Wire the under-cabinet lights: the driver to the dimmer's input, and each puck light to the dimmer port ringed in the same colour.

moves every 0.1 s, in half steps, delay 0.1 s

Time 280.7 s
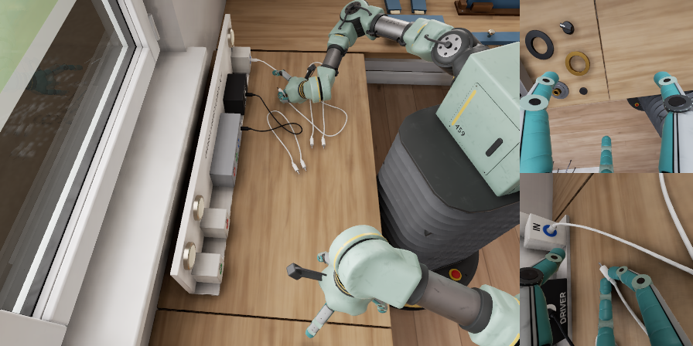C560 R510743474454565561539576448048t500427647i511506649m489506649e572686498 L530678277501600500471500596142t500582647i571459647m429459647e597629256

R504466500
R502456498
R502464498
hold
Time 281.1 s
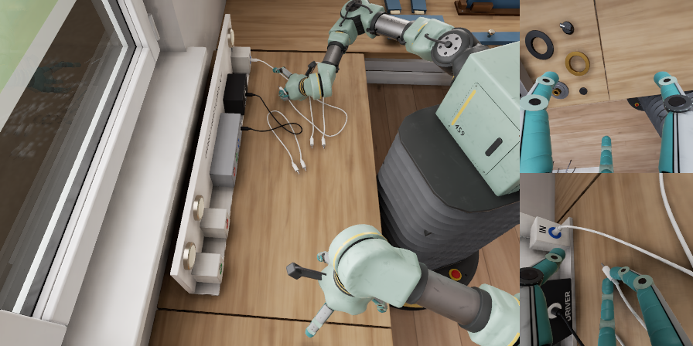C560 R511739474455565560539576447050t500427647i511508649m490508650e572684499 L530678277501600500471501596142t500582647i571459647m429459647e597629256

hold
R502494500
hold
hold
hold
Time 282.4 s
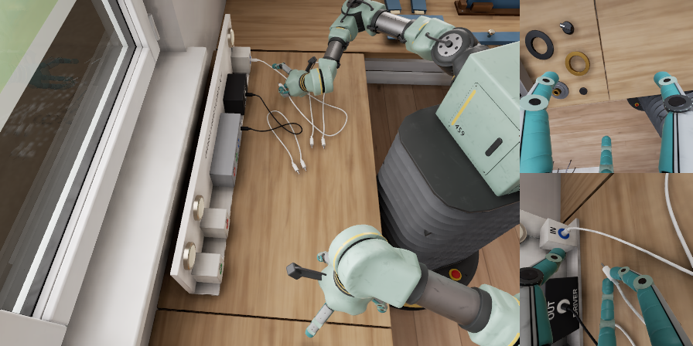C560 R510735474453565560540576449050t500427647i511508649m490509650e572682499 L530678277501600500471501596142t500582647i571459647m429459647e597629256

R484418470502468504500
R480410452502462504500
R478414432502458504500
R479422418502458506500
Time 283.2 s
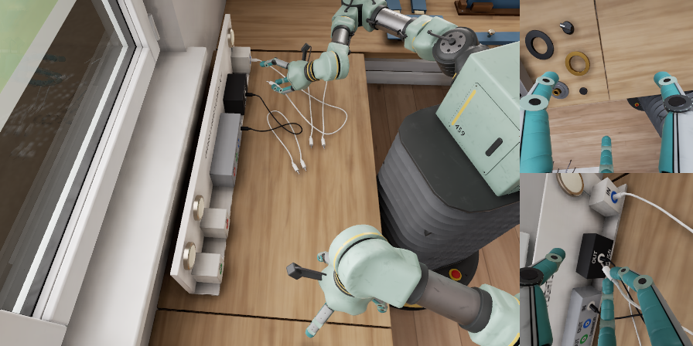C560 R503713454430561537553579470050t500427647i511508649m490509650e570677499 L530678277501600500471501596142t500582647i571459647m429459647e597629256

R477480390502456506500
R477490388502456506500
R475502388502458506500
R475514390502460504500
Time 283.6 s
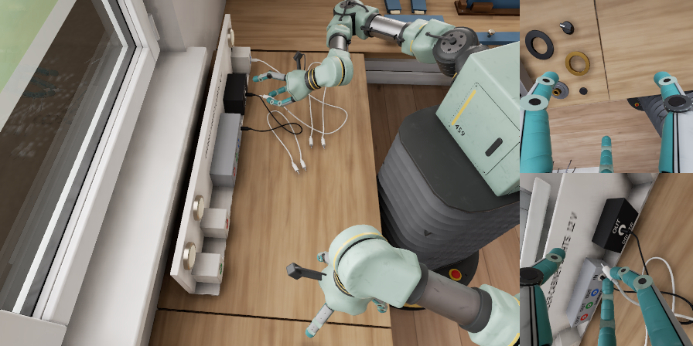C560 R498711434421558518557581487050t500427647i511508649m490509650e562683491 L530678277501600500471501596142t500582647i571459647m429459647e597629256

R475528394502470504500
R475542396e450550428
R475558404
R473566414
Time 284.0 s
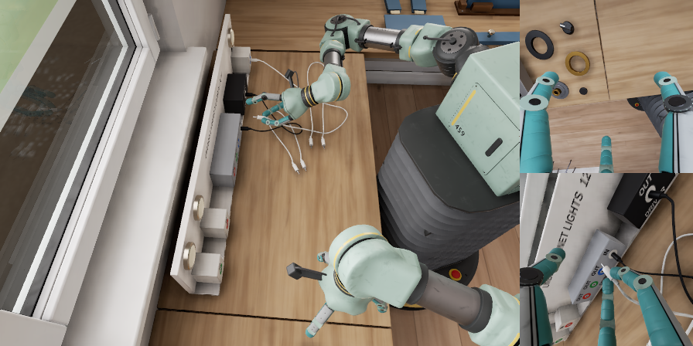C560 R494716419418557508557582495050t500427647i511508649m490509650e557688485 L530678277501600500471501596142t500582647i571459647m429459647e597629256

R470572436
R470570454
R472556474
R476540488
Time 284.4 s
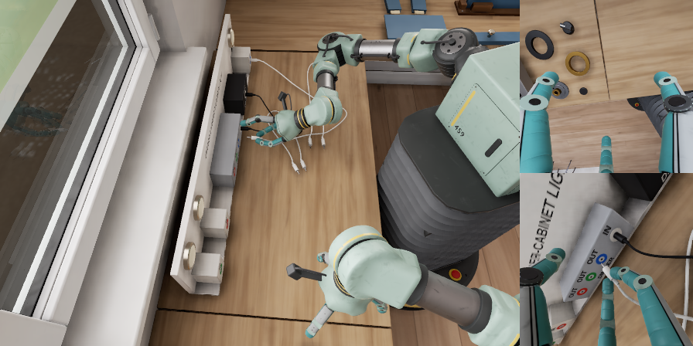C560 R488728408418557508557582495050t500427647i511508649m490509650e552698473 L530678277501600500471500596142t500582647i571459647m429459647e597629256

R484520496
hold
R498500500
hold
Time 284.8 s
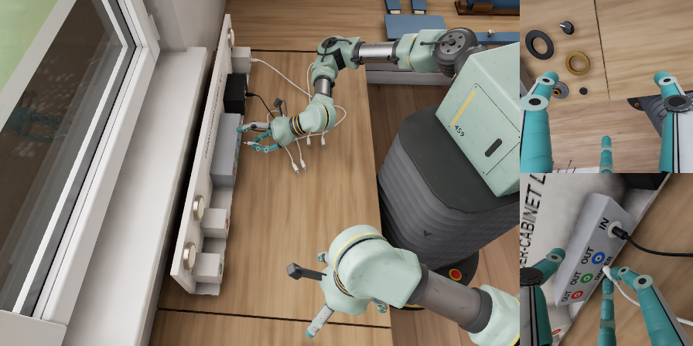C560 R486731408418557508557582495050t500427647i511508649m490509650e552699472 L530678277501600500471500596142t500582647i571459647m429459647e597629256

hold
hold
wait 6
R494496500500498496500
R486496502498496492500
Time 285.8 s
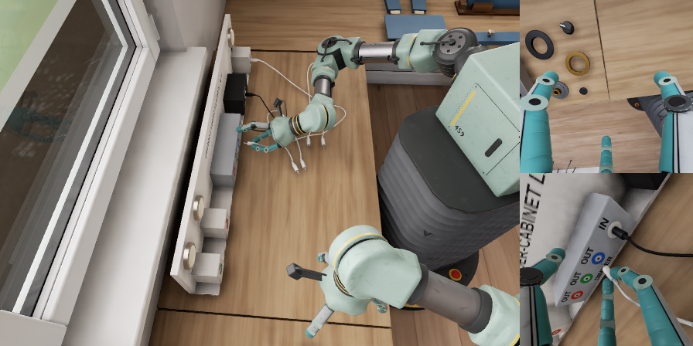C560 R486731408418557508557582495050t500427647i511508649m490509650e552699472 L530678277501600500471500596142t500582647i571459647m429459647e597629256

R482494502498496492500
R486496502498496494500
R492496502
hold
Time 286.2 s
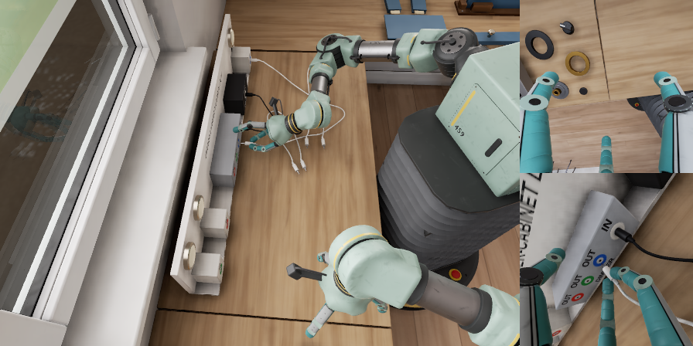C560 R484731408420560506560580495050t500427647i511508649m490509650e551697472 L530678277501600500471500596142t500582647i571459647m429459647e597629256

hold
hold
hold
hold
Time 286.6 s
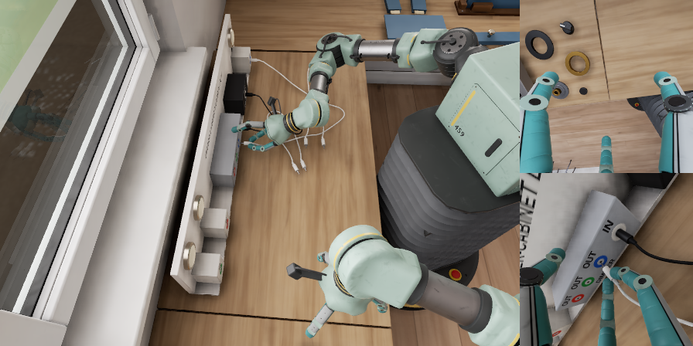C560 R483731408421561505560580496050t500427647i511508649m490509650e551696473 L530678277501600500471500596142t500582647i571459647m429459647e597629256

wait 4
R500498500
hold
R496498500500502502500
R496498500
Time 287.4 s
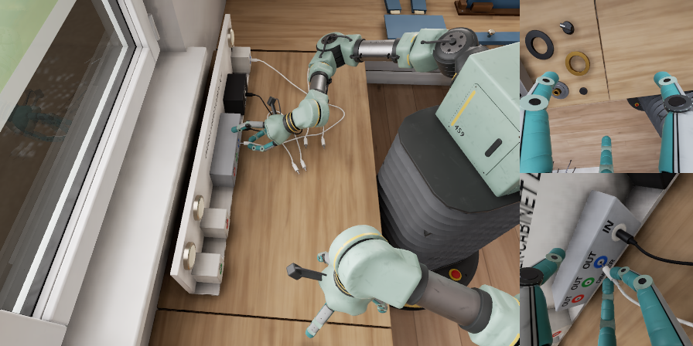C560 R483731408421560505560580496050t500427647i511508649m490509650e551696473 L530678277501600500471500596142t500582647i571459647m429459647e597629256

R496498502
R496498502
R496498502
R494498500
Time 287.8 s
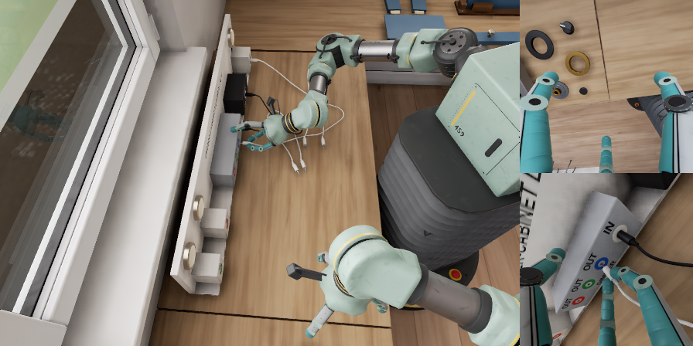C560 R482731408420560506560580495050t500427647i511508649m490509650e551696472 L530678277501600500471500596142t500582647i571459647m429459647e597629256

hold
hold
R500496500
hold
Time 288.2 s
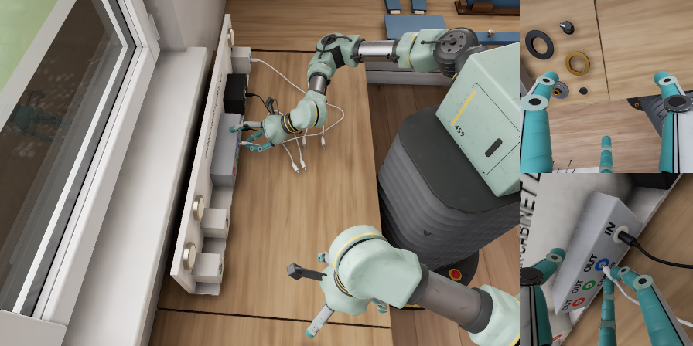C560 R481731408420560506560580495051t500427647i511509649m491510650e551696472 L530678277501600500471500596142t500582647i571459647m429459647e597629256

hold
hold
hold
hold
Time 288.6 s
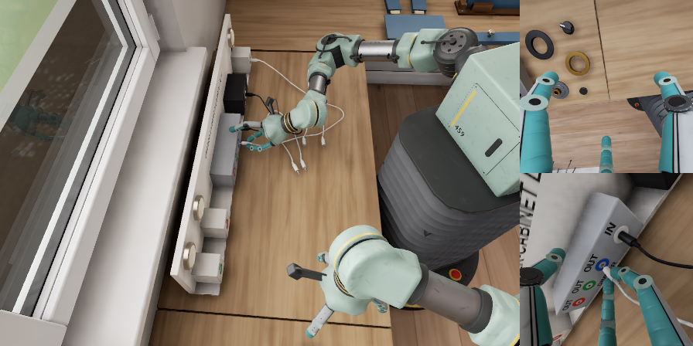C560 R481731408420560506560580495051t500427647i511509649m491510650e551696472 L530678277501600500471500596142t500582647i571459647m429459647e597629256

hold
hold
hold
hold
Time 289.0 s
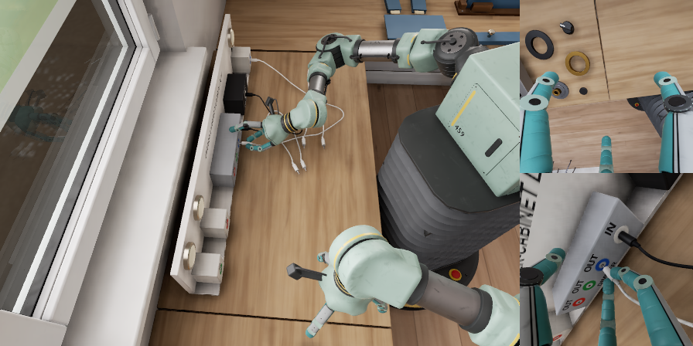C560 R481731408420560506560580495051t500427647i511509649m491510650e551696472 L530678277501600500471500596142t500582647i571459647m429459647e597629256

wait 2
R498498500
R496496500
R494496500
R492496500
hold
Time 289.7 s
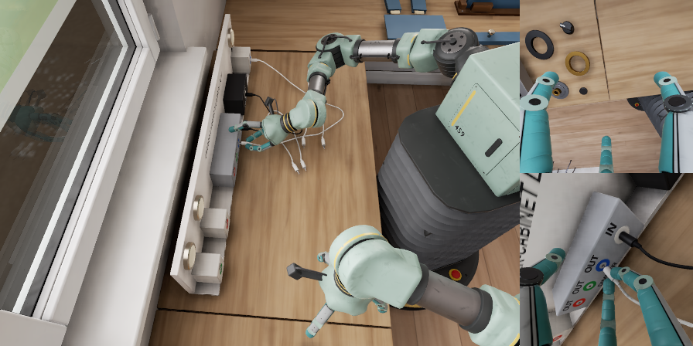C560 R480731408420560506560580495052t500427647i511509649m491511650e551696472 L530678277501600500471500596142t500582647i571459647m429459647e597629256

hold
hold
hold
hold
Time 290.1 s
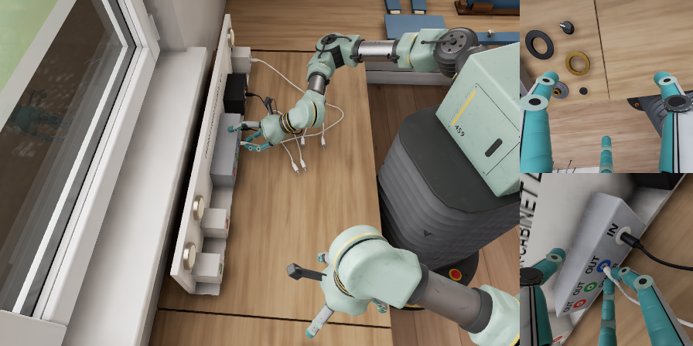C560 R480731408420560506560580495052t500427647i511509649m491510650e550696472 L530678277501600500471500596142t500582647i571459647m429459647e597629256

hold
hold
hold
hold
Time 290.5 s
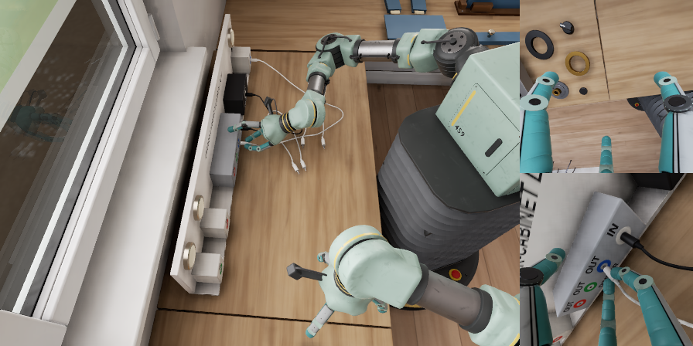C560 R480731408420560506560580495052t500427647i511509649m491510650e550696472 L530678277501600500471500596142t500582647i571459647m429459647e597629256

hold
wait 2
Ri504503500m496502500
Ri507504500m493504500
Ri508505500m492505500
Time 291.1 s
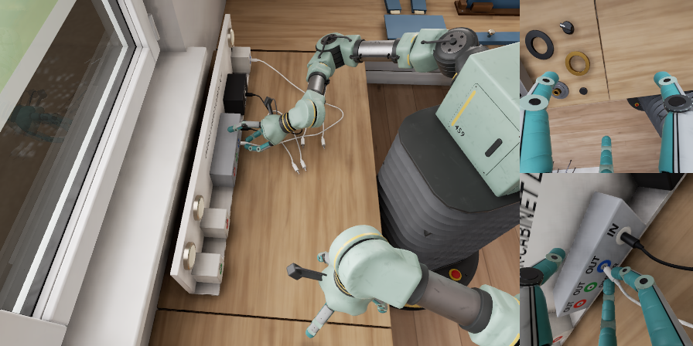C560 R479731408420560506560580495056t500427647i514511649m488512650e550696472 L530678277501600500471500596142t500582647i571459647m429459647e597629256

Ri506503500
Ri501499499m498499499
Ri499497498m500496498
hold
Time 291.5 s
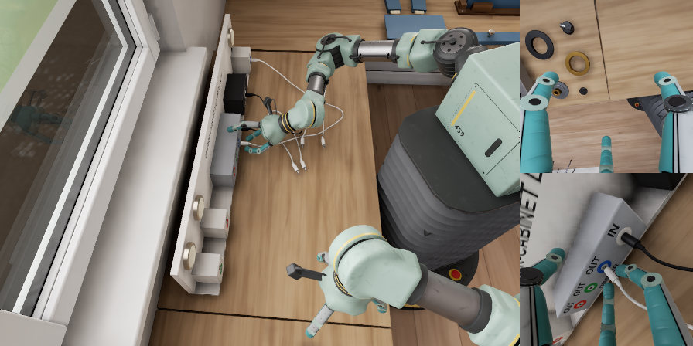C560 R479731408420560506560580495062t500427647i519513649m483514649e550696472 L530678277501600500471500596142t500582647i571459647m429459647e597629256

Rm499498498
Ri500499499
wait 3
R508500500
R512502500
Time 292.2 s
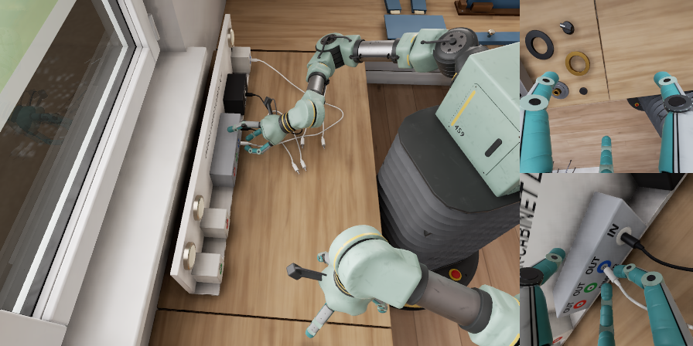C560 R480731408420560506560580495060t500427647i518510647m482511647e550696472 L530678277501600500471500596142t500582647i571459647m429459647e597629256

R516504500
R518504500
R520504502
R520506502
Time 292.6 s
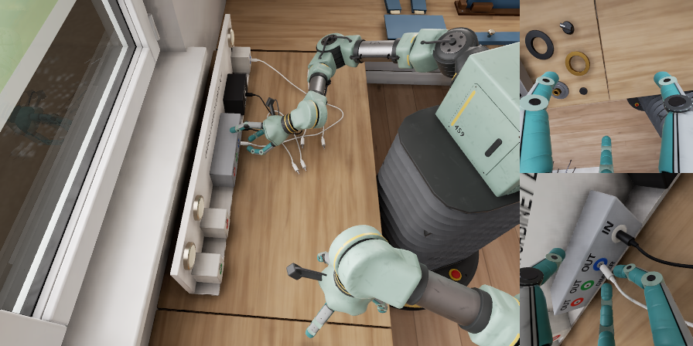C560 R482732409420560506560580495060t500427647i518510647m482511647e551697472 L530678277501600500471500596142t500582647i571459647m429459647e597629256

hold
hold
hold
hold
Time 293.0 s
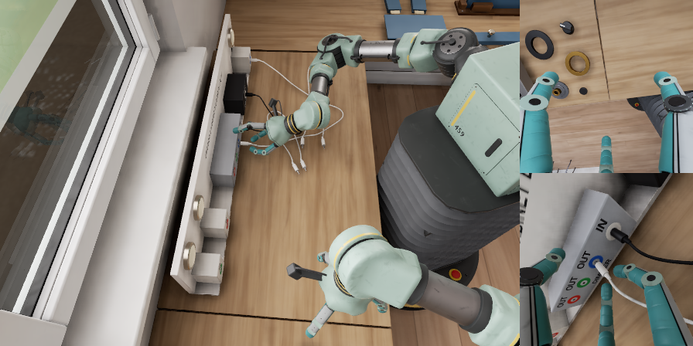C560 R483733409420560506560580495060t500427647i518510647m482511647e552697473 L530678277501600500471500596142t500582647i571459647m429459647e597629256

Ri493496501m508495500
Ri492495500m508495499
Ri491494498m509494498
Ri490494497m509494497
hold
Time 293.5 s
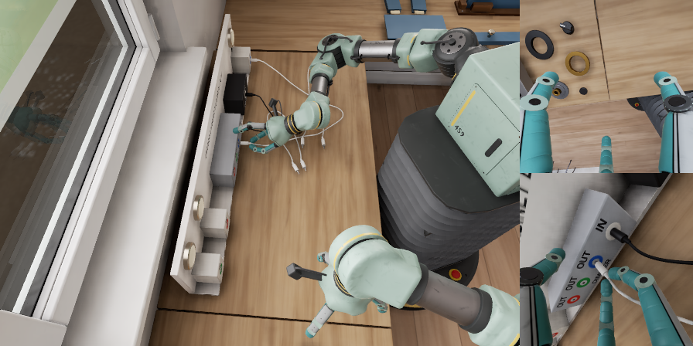C560 R484733409420560506560580495047t500427647i510505646m490506646e552697473 L530678277501600500471500596142t500582647i571459647m429459647e597629256

R502496500i490495496m508495497
Ri486495492m512494494
Ri483495490m514495493
Ri482497490m515496492
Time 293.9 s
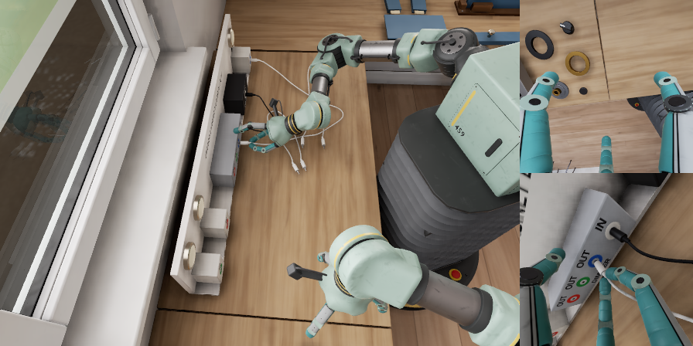C560 R484733409420560506560580495044t500427647i508502646m492503646e552697473 L530678277501600500471500596142t500582647i571459647m429459647e597629256

Ri481499490m517497491
Ri481500490m518498490
hold
hold
R498498500
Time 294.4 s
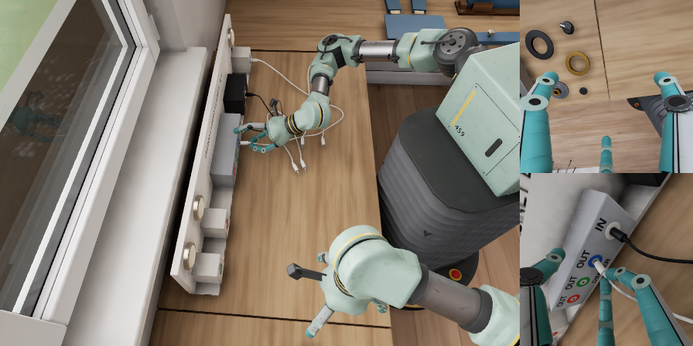C560 R484733409420560506560580495044t500427647i508503646m492503646e552697473 L530678277501600500471500596142t500582647i571459647m429459647e597629256

R496500500
R494500500
R492498500
R488498500
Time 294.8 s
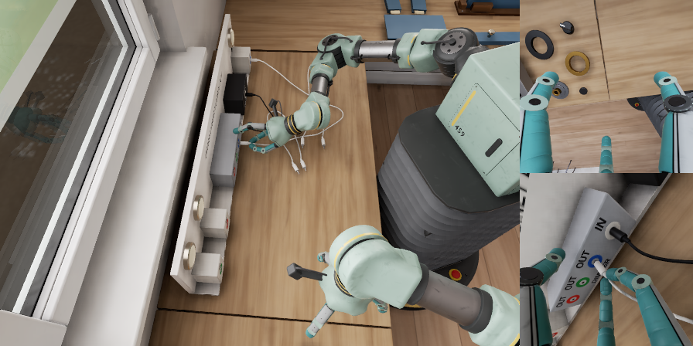C560 R484734409420560506560580495044t500427647i508504646m492504646e552697473 L530678277501600500471500596142t500582647i571459647m429459647e597629256

R486496500500500500500
R486496502
R484496502i494497497m506496497
R484496502i491494494m509493495
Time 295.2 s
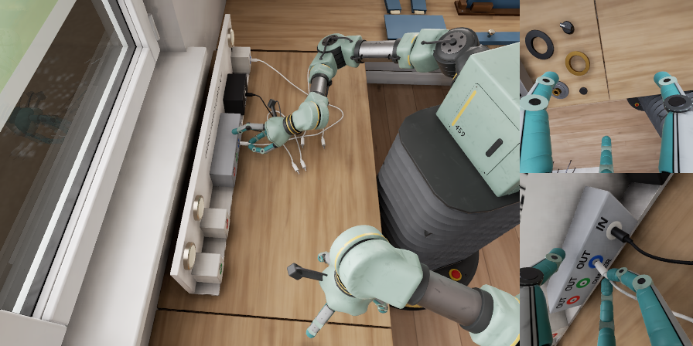C560 R483734408421561505561579495046t500427647i508505646m492506646e551697472 L531678277501600500471500596142t500582647i571459647m429459647e597629256

R482496504i487491492m511490494
R484496504i486491491
Rm512492493
Ri485495491m514494492
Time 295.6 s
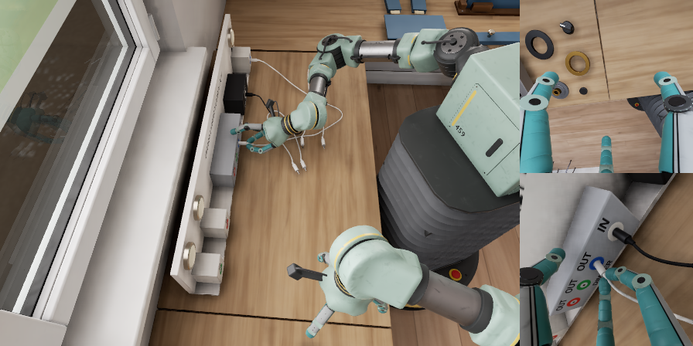C560 R482734408421561505561579495044t500427647i508502645m492502646e551697472 L530678277501600500471500596142t500582647i571459647m429459647e597629256

hold
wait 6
Ri507504500m493504500
hold
Ri507503499m493504499
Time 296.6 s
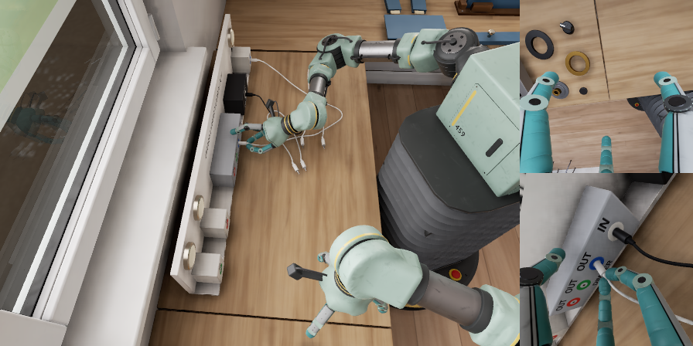C560 R481734409421561505561579495045t500427647i509503645m491503645e551697472 L530678277501600500471500596142t500582647i571459647m429459647e597629256

Ri508504500m493504499
Ri504504501m495504501
Ri502503502m498503502
Ri499501502m501502502
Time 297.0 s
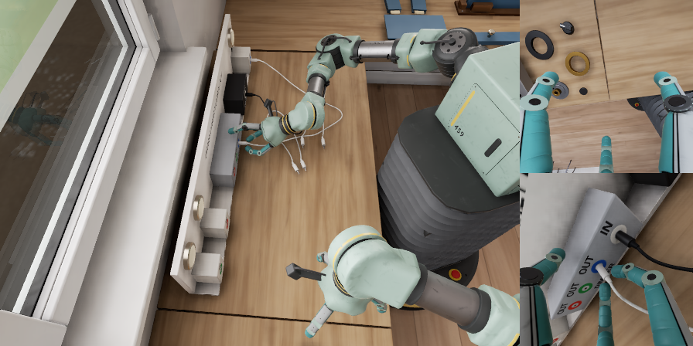C560 R480734409420560506560580495058t500427647i518508644m482508644e551697472 L530678277501600500471500596142t500582647i571459647m429459647e597629256

hold
hold
Ri499500500
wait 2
R504488500
R508480500
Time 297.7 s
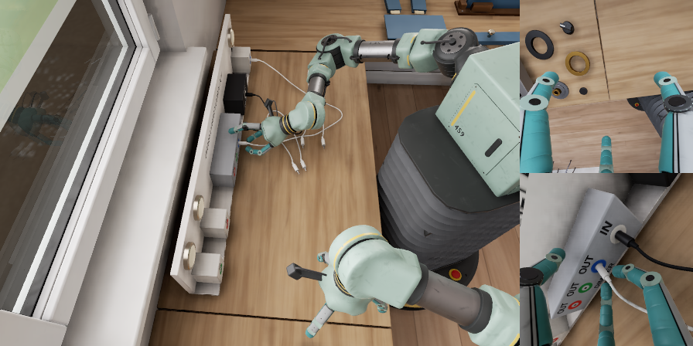C560 R480733409420560506560580495058t500427647i517509646m483510646e551697472 L530678277501600500471500596142t500582647i571459647m429459647e597629256

R516462500
R526450500
R542442498
R554444496
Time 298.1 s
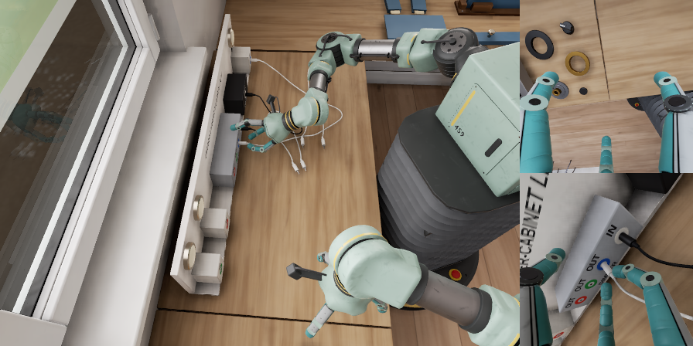C560 R483728409420560506560580495058t500427647i517509646m483510646e551695473 L530678277501600500471500596142t500582647i571459647m429459647e597629256

R558456496
R552468496
R536482496
R520490498
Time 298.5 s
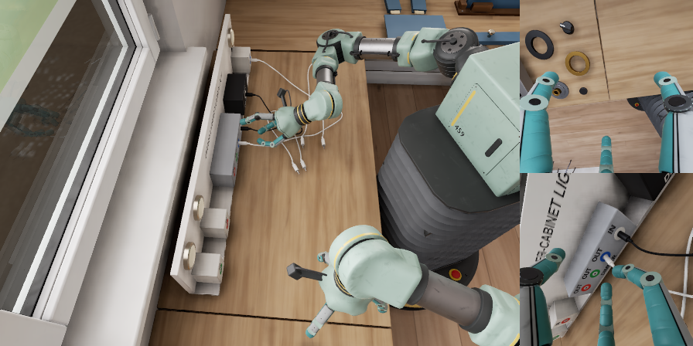C560 R491722408420560506560580495058t500427647i517509646m483510646e551694474 L530678277501600500471500596142t500582647i571459647m429459647e597629256

hold
hold
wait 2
R502496498
R500496496
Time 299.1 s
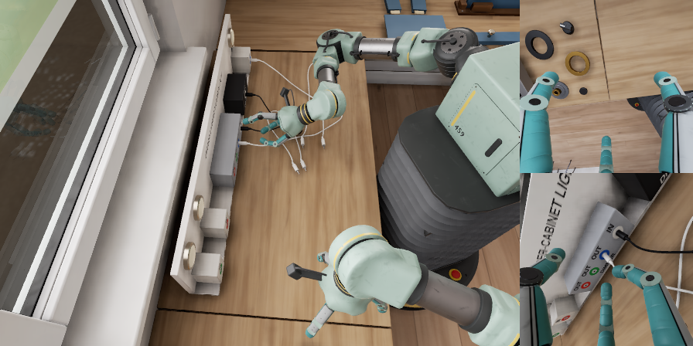C560 R492721408420560506560580495058t500427647i517509646m483510646e551694474 L530678277501600500471500596142t500582647i571459647m429459647e597629256

R498498494498498502500
R494498490496496502500e496494498
R490500486494494502500
R486498480492492504500
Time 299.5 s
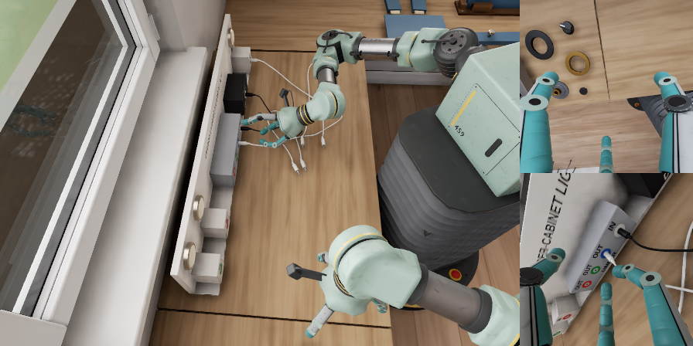C560 R491721407420560503560580495058t500427647i517509646m483510646e550693474 L530678277501600500471500596142t500582647i571459647m429459647e597629256

R484498476490492506500e494490498
R480496470490490506500
R478494466488486508500e492484498
R474492462486484508500
